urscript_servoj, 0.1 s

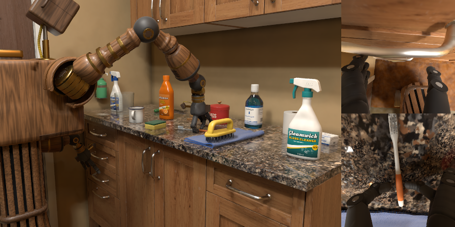R joints -41 145 92 -32 40 160, 587 -441 913, 13 4 -99, 94 31 14, 26, tips 0 -23 128, 23 99 132, 0 21 130, -23 101 130. L joints -33 0 122 0 -60 90, 352 237 594, 48 0 -88, 0 -100 0, 126, tips 0 76 145, 23 -74 147, 0 -74 147, -23 -74 147. Torso joints 642. Camera -391 -1399 1227, 63 76 -17, 77 -64 0
servoj([-0.7177, 2.5386, 1.6027, -0.5543, 0.6978, 2.7998]) # right
rq_move(202) # right
set_thumb([0.000, -0.023, 0.128]) # right
set_index([0.023, 0.099, 0.132]) # right
set_middle([0.000, 0.021, 0.130]) # right
set_ring([-0.023, 0.101, 0.130]) # right
servoj([-0.5802, 0.0001, 2.1270, 0.0001, -1.0468, 1.5704]) # left
rq_move(0) # left
set_thumb([0.000, 0.076, 0.145]) # left
set_index([0.023, -0.074, 0.147]) # left
set_middle([0.000, -0.074, 0.147]) # left
set_ring([-0.023, -0.074, 0.147]) # left
set_torso([0.642])

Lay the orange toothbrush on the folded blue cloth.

servoj([-0.7191, 2.5391, 1.6029, -0.5530, 0.6956, 2.7989]) # right
rq_move(214) # right
set_thumb([0.000, -0.019, 0.128]) # right
set_index([0.023, 0.102, 0.129]) # right
set_middle([0.000, 0.016, 0.130]) # right
set_ring([-0.023, 0.102, 0.129]) # right
